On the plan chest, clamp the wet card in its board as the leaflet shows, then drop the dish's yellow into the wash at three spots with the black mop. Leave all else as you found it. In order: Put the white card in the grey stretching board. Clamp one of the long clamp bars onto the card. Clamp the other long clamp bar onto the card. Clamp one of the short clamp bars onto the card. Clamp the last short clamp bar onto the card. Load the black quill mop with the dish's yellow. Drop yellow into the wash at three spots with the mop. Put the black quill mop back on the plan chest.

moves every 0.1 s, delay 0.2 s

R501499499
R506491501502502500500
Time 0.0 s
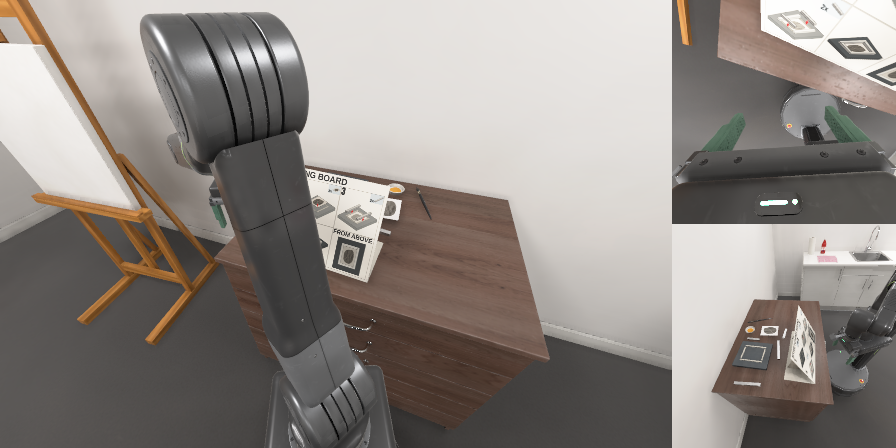C541 R443616383500600500600500505110e480516308 E497540

R515477505504506500500
R521467507505508499500
R522464507506508499500
R520464507506508499500
R520464509506509499500
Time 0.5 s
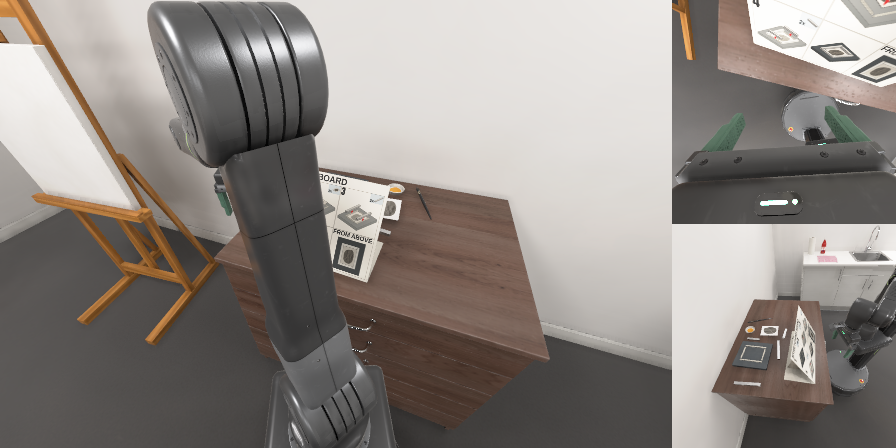C541 R450604385501600507600499495110e486514302 E497540

R519465509506509499500
R520464509506508499500
R521464508506508499500
R521465507506509499500
R521465507506509499500
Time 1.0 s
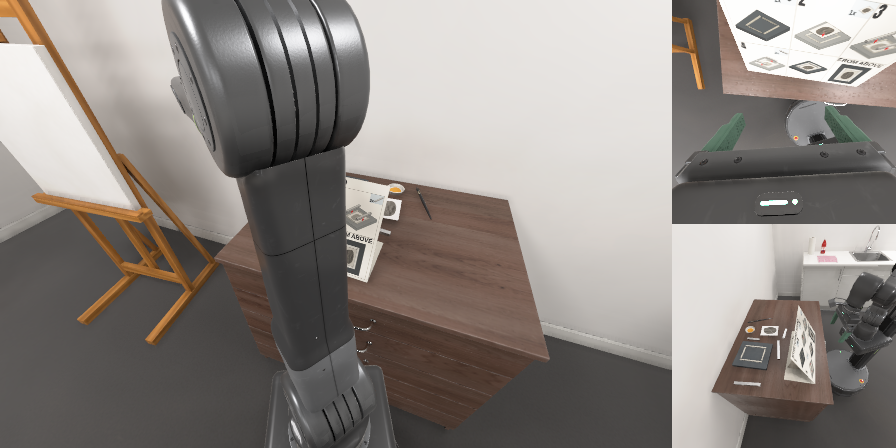C541 R460584390505598517598499479110e492513295 E497540

R520464507506508499500
R515474505504506499500
R507488502
hold
hold
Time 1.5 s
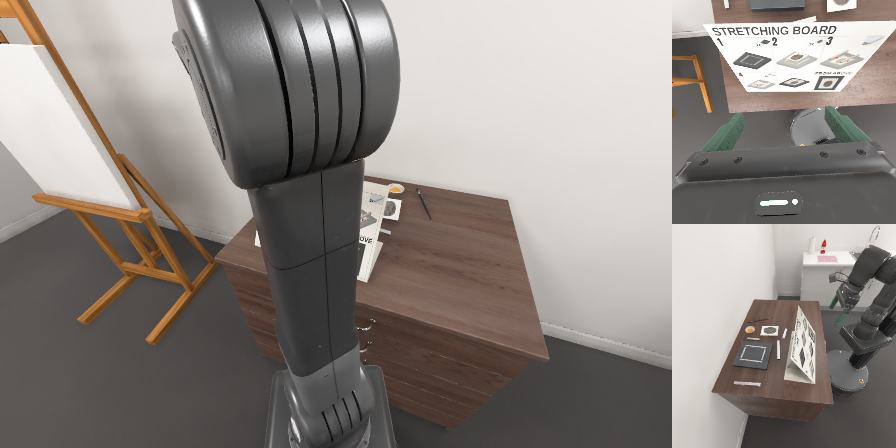C541 R469570393508597524594500467110e494512292 E497540

R502500502
R509500515498500501500
R517499530495500502500
R523500539494500502500
R524501541495500502500
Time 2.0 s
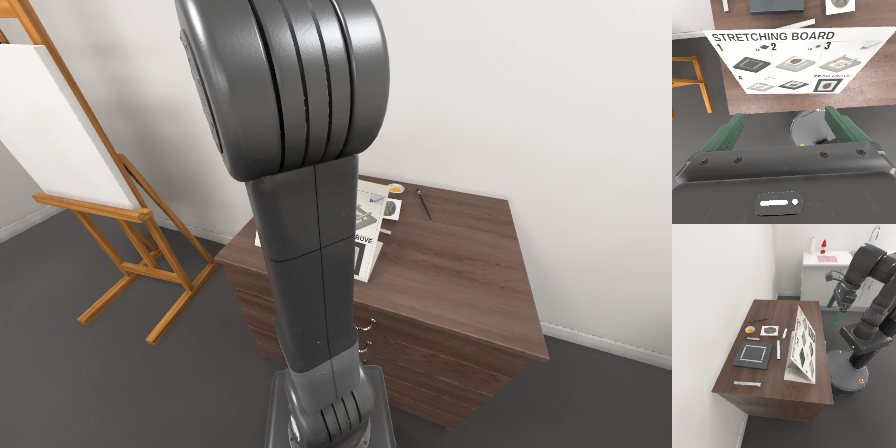C541 R472570399507598521594500467110e492513298 E497540

R524501540495500501500
R523500539495500501500
R523500539495500502500
R524501539495500502500
R523502538495500502500
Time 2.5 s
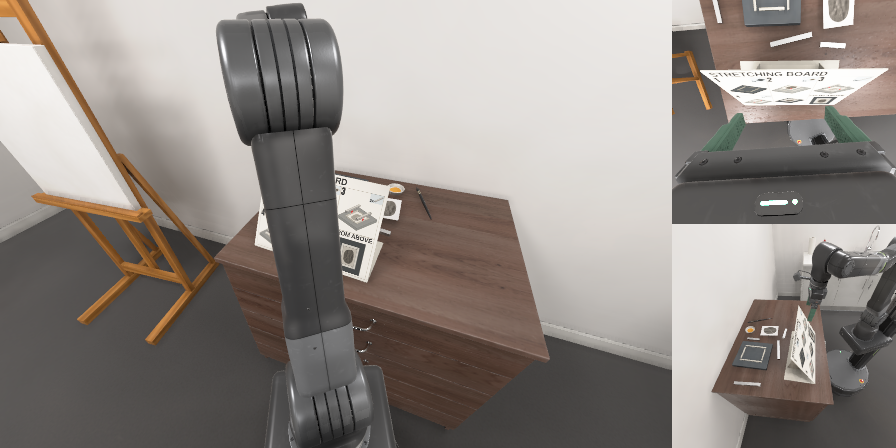C541 R485570421504599511594500467110e489519322 E497540

R523501537495500501500
R522500536495500501500
R521500533495500502500
R513500520
R505499506
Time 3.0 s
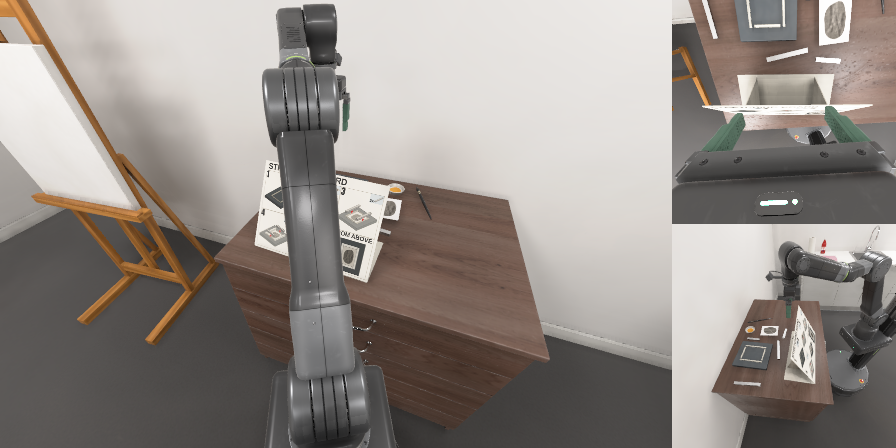C541 R497571441500600501594500467110e491535351 E497540

hold
hold
hold
hold
E508504
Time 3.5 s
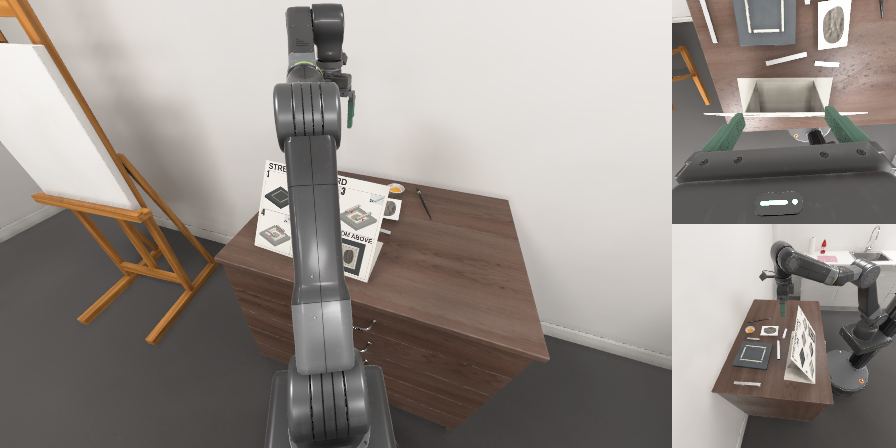C541 R498571443500600500594500467110e491537353 E497540

E530516
E562534
R500500499 E596552
E622565
E634572
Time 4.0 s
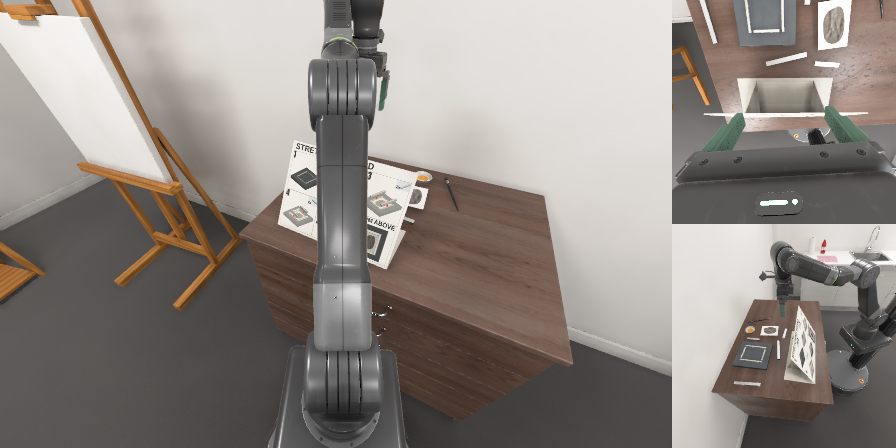C545 R531569441500600500588500453110e510535354 E505545

E631570
E613561
R499499499 E583544
hold
hold
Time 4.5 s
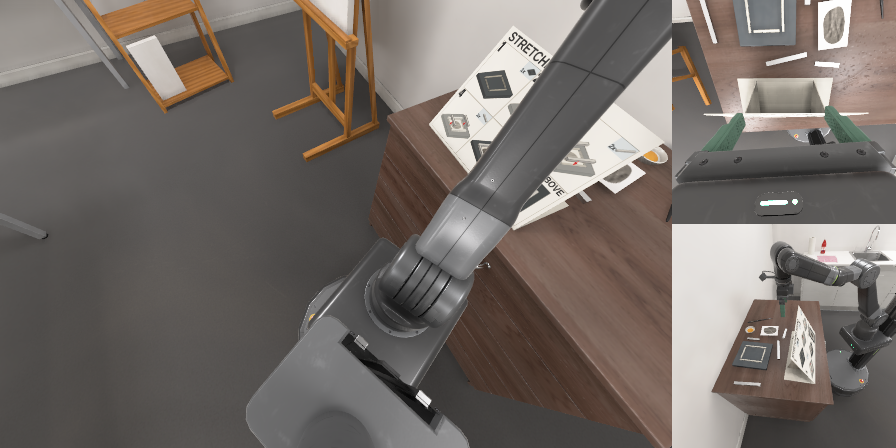C567 R662562375500600500537500407110e589528322 E546566

hold
hold
hold
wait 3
B499503496
B497508491
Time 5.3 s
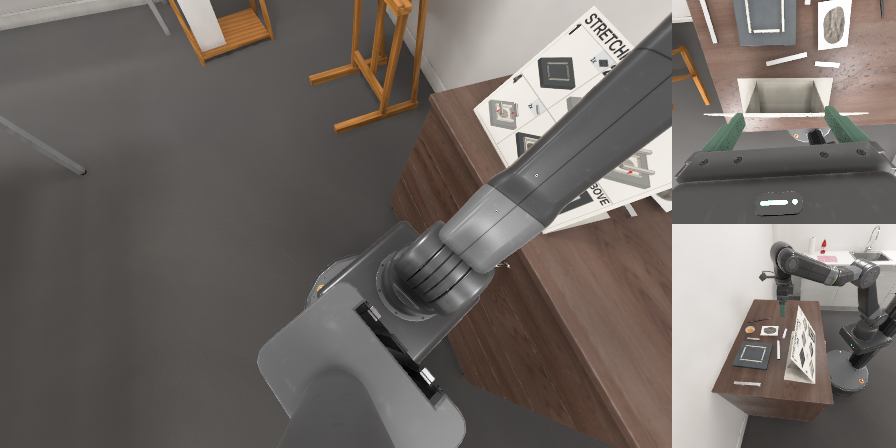C569 R672561363500600500529500404110e596527316 E550569

B495512486
B494516482
B492521477
B491525472
B489529467
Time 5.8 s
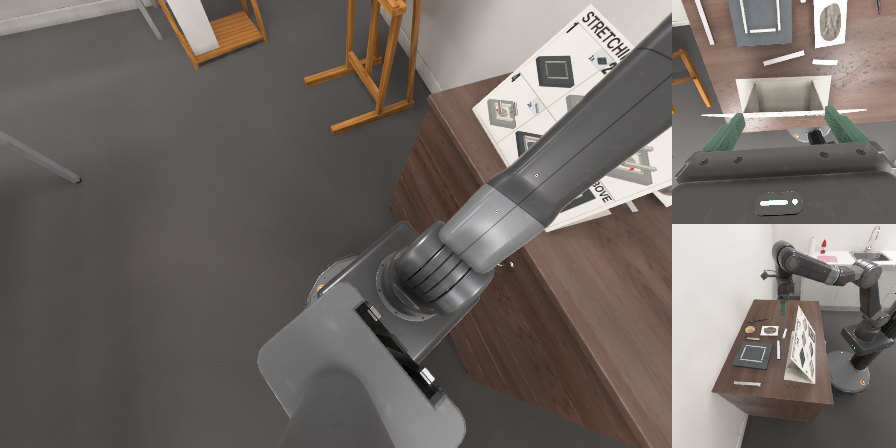C569 R672561363500600500529500404110e595527316 E550569

B488533462
B487538458
B486542454
B484545449
B483548445
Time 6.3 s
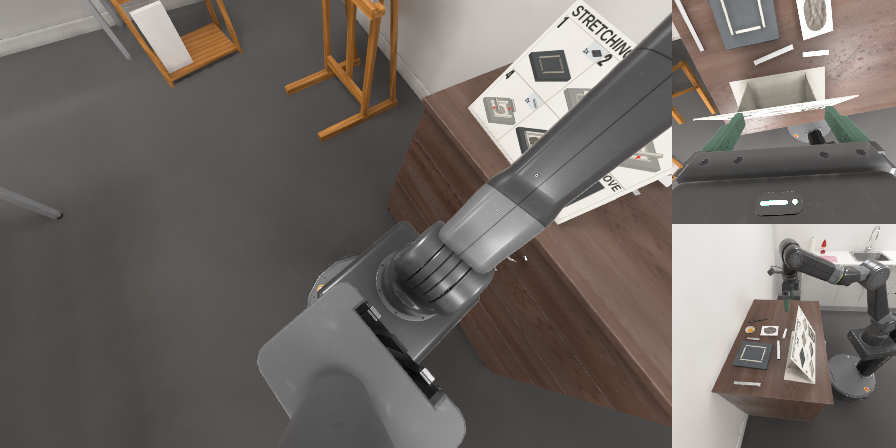C569 R672561363500600500529500404110e594527316 E550569

B483551442
B482555439
B481558435
B480560432
B480563430
